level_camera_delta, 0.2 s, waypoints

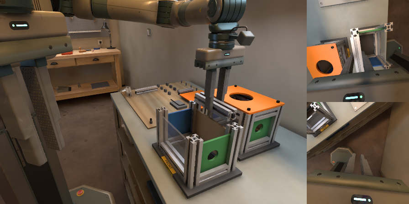R -152 149 193, 0 100 0, -32 0 -95, 20. L 177 228 481, 0 100 0, -92 0 -39, 29. Base. Camera 422, -1 41 91, 100 3 0

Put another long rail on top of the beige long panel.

R500500500 L500508500500500500489 B500500500
